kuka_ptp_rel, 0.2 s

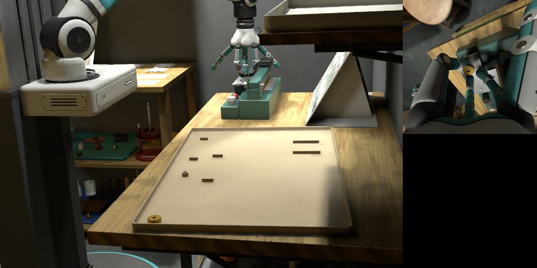R joints -54 46 72 0 63 130, 445 527 86, -2 -2 -100, 24 -97 1, 29, tips 0 -23 146, 112 -36 130, 13 17 146, -14 19 147, -111 -36 130. Torso joints 563. Base. Camera 762 -1355 438, -24 93 -29, 97 23 -6

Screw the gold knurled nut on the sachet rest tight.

PTP_REL {A1 -1.26, A2 -2.86, A3 3.74, A4 -3.47, A5 -3.78, A6 3.10}
GRIP(29.3)
